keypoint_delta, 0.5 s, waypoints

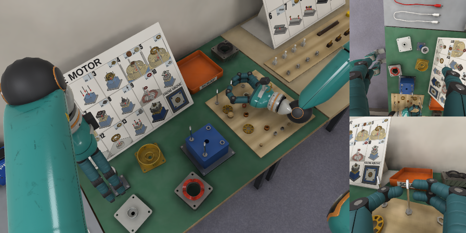R 107 722 611, -81 5 59, 59 -1 81, 15, tips 0 -17 129, 12 16 131, -12 16 131. L -207 481 227, 0 100 -1, -58 1 81, 126, tips 0 75 145, 12 -74 147, -12 -74 147. Base. Camera 778, -9 82 56, 99 11 0

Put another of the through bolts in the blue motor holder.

R500500500506500508494500492t500505500i500495500m500495500 L500500500 B500501500
